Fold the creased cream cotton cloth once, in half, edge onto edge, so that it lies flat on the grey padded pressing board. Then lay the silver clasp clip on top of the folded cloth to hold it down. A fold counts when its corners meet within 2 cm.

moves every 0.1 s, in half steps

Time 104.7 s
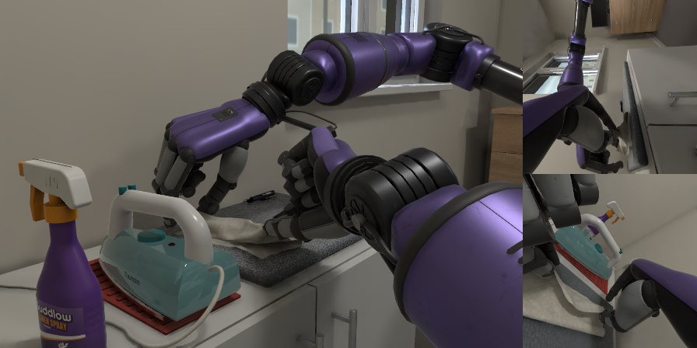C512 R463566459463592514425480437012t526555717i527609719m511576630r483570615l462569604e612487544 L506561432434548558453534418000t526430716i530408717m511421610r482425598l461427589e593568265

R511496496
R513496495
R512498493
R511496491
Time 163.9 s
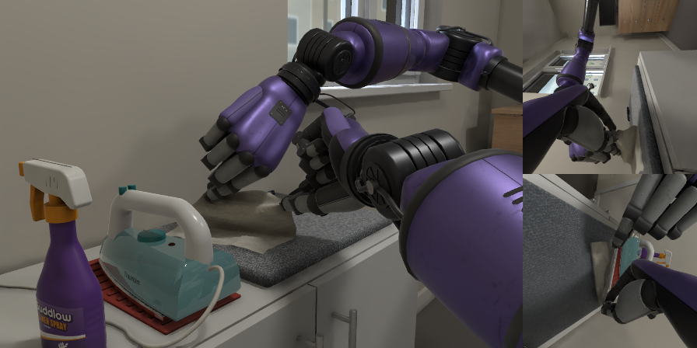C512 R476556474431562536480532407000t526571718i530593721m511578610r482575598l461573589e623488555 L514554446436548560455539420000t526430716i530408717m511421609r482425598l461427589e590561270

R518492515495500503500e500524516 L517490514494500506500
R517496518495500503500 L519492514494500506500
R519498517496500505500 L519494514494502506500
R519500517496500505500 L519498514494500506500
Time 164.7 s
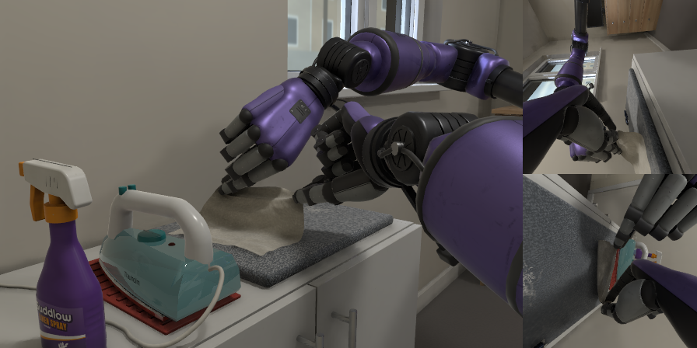C512 R482555481426560531479523405000t526571718i530593721m511578610r482575598l461573589e633495567 L520553452431547555452528417000t526430716i530408717m511421610r482425598l461427589e588551274

R517502518496500505500 L519502514494502506500
R518500515495500503500 L521500513494502506500e495496512
R518500515495500503500 L518498513496500505500
R518504513497502502500 L518502513495500503500
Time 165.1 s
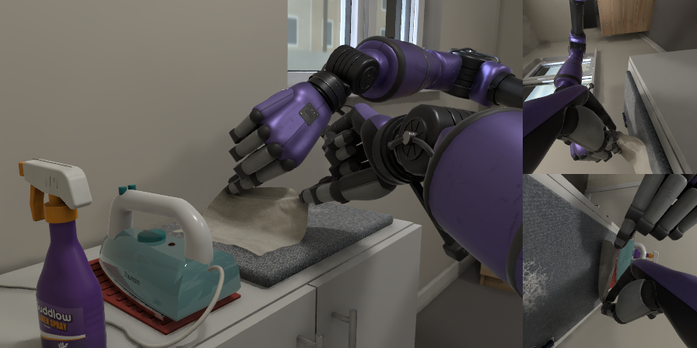C512 R486556484424559529478519404000t526571718i530593721m511578610r482575598l461573589e638501573 L523554455430547553451523416000t526430716i530408717m511421610r482425598l461427589e588548276

R515504515497502504500 L518502513496500505500
R517502514497500502500 L521502513496502505500
R518504515497500502500 L521504513
R515506515497500502500 L517506514497500502500
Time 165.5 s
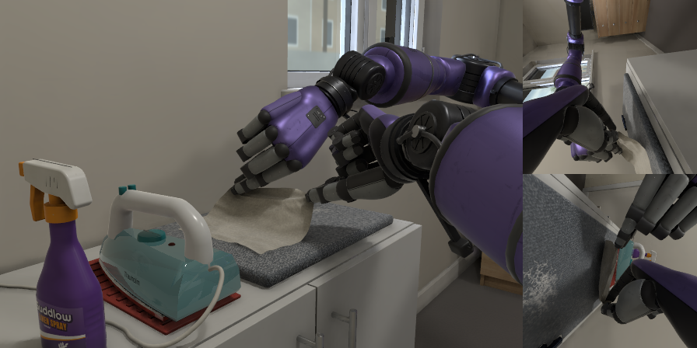C512 R489557487423558528477516404000t526571718i530593721m511578610r482575598l461573589e643504576 L526555458429547553450520416000t526430716i530408717m511421610r482425598l461427589e587547278

R514506513497500502500 L516506512496500505500
R514504513497500504500 L517504511496500505500
R516504512 L517504509495500503500
R515504510498500501500 L516504507497500502500
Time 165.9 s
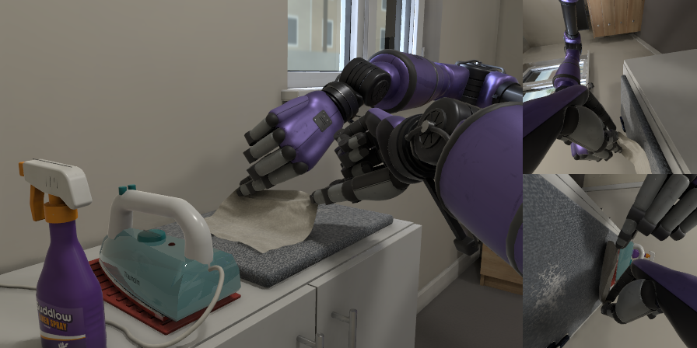C512 R491558489421556526478514404000t526571718i530593721m511578610r482575598l461573589e647508580 L529556460427546551450515415000t526430716i530408717m511421610r482425598l461427589e587546280

R512502509497500502500 L514504508497500504500
R508502507 L510504506
hold
hold
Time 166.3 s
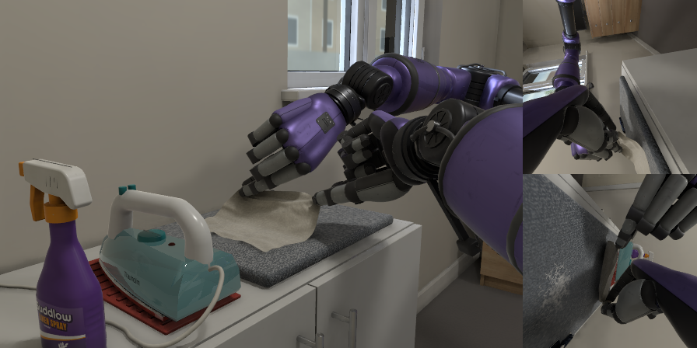C512 R492559490421556525478512403000t526571718i530592721m511578610r482575598l461573589e649511582 L530557461426546550450514414000t526430716i530408717m511421610r482425598l461427589e587547282

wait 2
L504498500
hold
L507500501
L504500500
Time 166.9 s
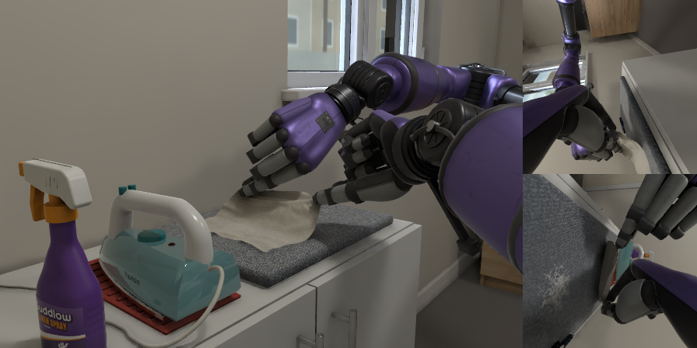C512 R492559490421556525477512403000t526571718i530592721m511578610r482575598l461573589e649510581 L530557461427546550450514415000t526430716i530408717m511421610r482425598l461427589e587547281

hold
hold
hold
hold
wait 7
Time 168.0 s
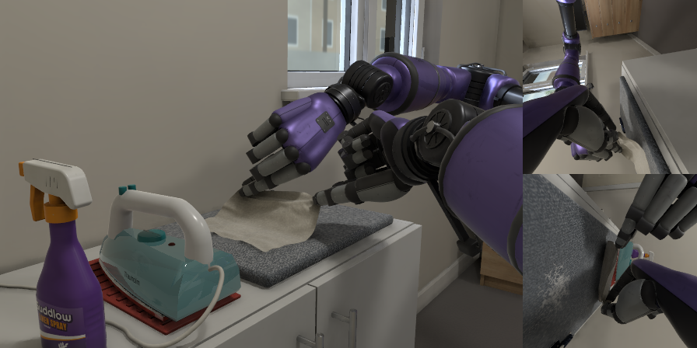C512 R492559490421556525477512403000t526571718i530592721m511578610r482575598l461573589e649510581 L530557461427546550450514415000t526430716i530408717m511421610r482425598l461427589e587547281

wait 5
R501496497 L501496497
R497496495502500499500 L497492495501500497500
R494494494503502498500 L495490491503500496500
R494492494503502498500 L495492491
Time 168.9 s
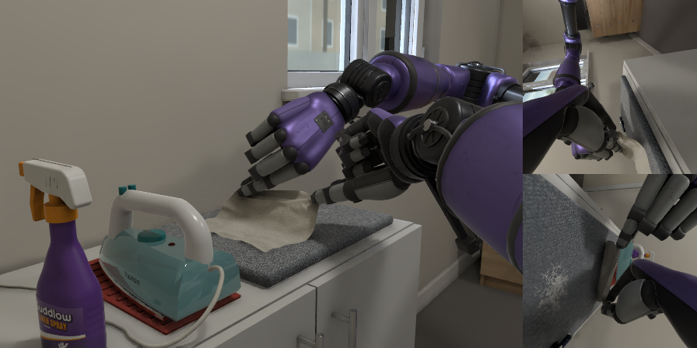C512 R492559489422557526477513404000t526571718i530592721m511578610r482575598l461573589e648509580 L529556460427546551450515415000t526430716i530408717m511421610r482425598l461427589e587546281

R496492493503500498500 L495492491502500499500
R496492493 L497492490503500498500
R494494490502500499500 L495492487503500496500
R493494488503500498500 L492494486503500496500
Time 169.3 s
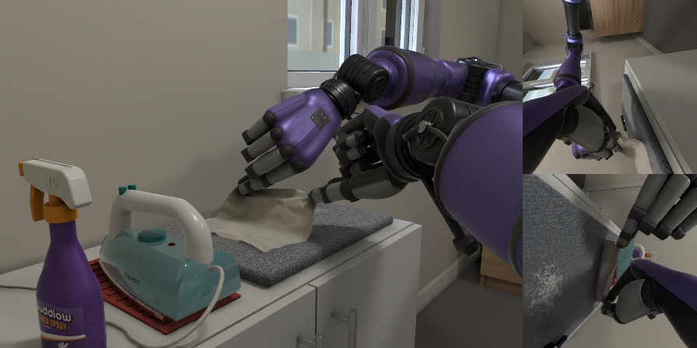C512 R490557488423557527477516404000t526571718i530592721m511578610r482575598l461573589e645506578 L527555457428547552450518415000t526430716i530408717m511421610r482425598l461427589e587547278

R492494490503500498500 L490492487503500498500e501506490
R493492492503500498500 L491494489503500498500
R493494492503500496500 L491492489504500495500
R494496490504500495500 L492494486504500495500
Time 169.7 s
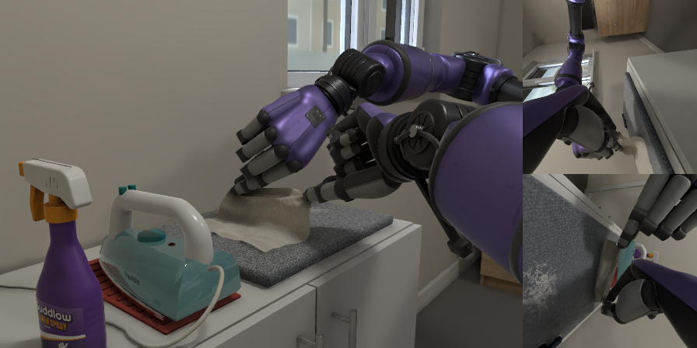C512 R488557486424558529478519404000t526571718i530592721m511578610r482575598l461573589e642502575 L525554455430547553451522416000t526430716i530408717m511421610r482425598l461427589e587547276

R493496488504500495500 L491496484506500494500
R491494489505500497500 L492496486506500494500
R491496489505500497500 L490498487506498494500
R491498489505500497500 L491498489504498495500
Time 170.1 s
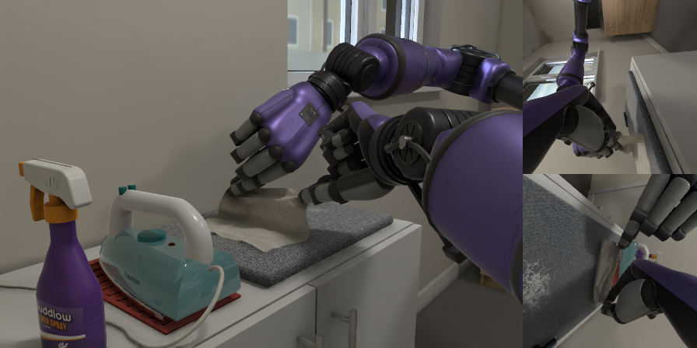C512 R486557483426560531479523405000t526571718i530592721m511578610r482575598l461573589e637498571 L522553452432547555452527417000t526430716i530408717m511421609r482425598l461427589e588549273

R491498489505500497500 L493500488504500495500
R493500488504500495500 L493500488507500496500
R493500488504500495500 L493502488507500496500
R490500487505500497500 L490502487506500494500
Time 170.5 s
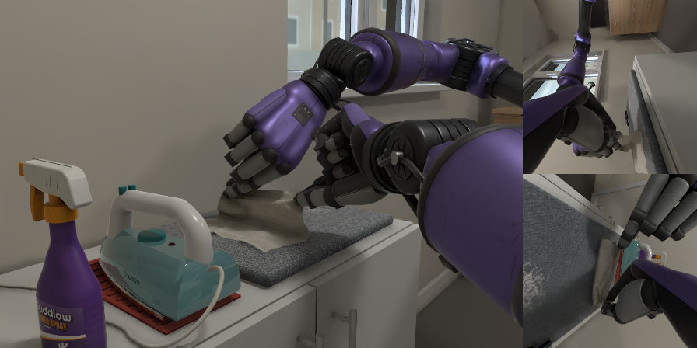C512 R484557481429562533480527406000t526571718i530592721m511578610r482575598l461573589e633494566 L520554450433547557453533418000t526430716i530408717m511421610r482425598l461427589e589553271

R491502489507500496500 L490502487506500494500
R492502490506500494500 L491502489506498494500
R492502490504500495500 L494504490506498494500
R494502490504500495500 L495504491504500495500
